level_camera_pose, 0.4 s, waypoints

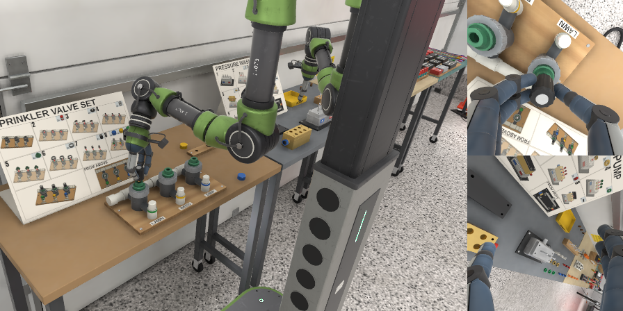R 332 531 1570, -8 71 70, -8 -71 70, 126, tips 0 -75 146, 12 74 147, -12 74 147. L -209 651 968, 0 100 2, -25 2 -97, 21, tips 0 18 145, 12 -19 146, -12 -20 147. Camera 792, 5 50 86, 99 -11 0
R583633642492571570492429570126t500500500i500500500m500500500 L448663492500600502475502403021t500500500i500500500m500500500

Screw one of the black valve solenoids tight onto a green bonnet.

L448664492500600502475502403005t500493498i500505499m500506498
